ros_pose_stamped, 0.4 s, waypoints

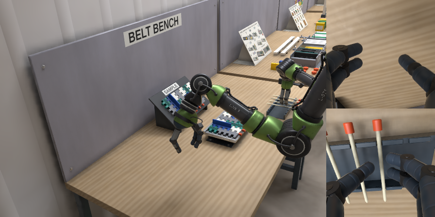R 382 -473 880, 0 0 -100, 0 100 0, 16, tips 0 -17 145, 12 16 146, -12 16 146. L 528 337 1022, 0 0 -100, 43 90 0, 50, tips 0 34 146, 12 -33 147, -12 -33 147. Base. Camera 36 1111 1641, 54 -71 -45, -82 -57 -8
right_pose: {position: {x: 0.3819, y: -0.4725, z: 0.8803}, orientation: {x: 0.002, y: 1.000, z: -0.002, w: 0.001}}
right_gripper: {position: 0.0158}
right_thumb: {thumb_x: 0.0000, thumb_y: -0.0172, thumb_z: 0.1454}
right_index: {index_x: 0.0115, index_y: 0.0158, index_z: 0.1464}
right_middle: {middle_x: -0.0115, middle_y: 0.0156, middle_z: 0.1463}
left_pose: {position: {x: 0.5278, y: 0.3375, z: 1.0215}, orientation: {x: 0.219, y: 0.976, z: -0.001, w: 0.002}}
left_gripper: {position: 0.0502}
left_thumb: {thumb_x: 0.0000, thumb_y: 0.0342, thumb_z: 0.1456}
left_index: {index_x: 0.0115, index_y: -0.0331, index_z: 0.1468}
left_middle: {middle_x: -0.0115, middle_y: -0.0331, middle_z: 0.1466}
base: {forward: 0.0000, left: 0.0000, turn_left: 0.000}

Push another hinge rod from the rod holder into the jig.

right_pose: {position: {x: 0.3828, y: -0.4720, z: 0.8606}, orientation: {x: 0.007, y: 1.000, z: -0.002, w: 0.000}}
right_gripper: {position: 0.0159}
right_thumb: {thumb_x: 0.0000, thumb_y: -0.0152, thumb_z: 0.1454}
right_index: {index_x: 0.0115, index_y: 0.0140, index_z: 0.1464}
right_middle: {middle_x: -0.0115, middle_y: 0.0137, middle_z: 0.1464}
left_gripper: {position: 0.0501}
left_thumb: {thumb_x: 0.0000, thumb_y: 0.0342, thumb_z: 0.1455}
left_index: {index_x: 0.0115, index_y: -0.0332, index_z: 0.1467}
left_middle: {middle_x: -0.0115, middle_y: -0.0332, middle_z: 0.1465}
base: {forward: -0.0001, left: 0.0001, turn_left: 0.000}
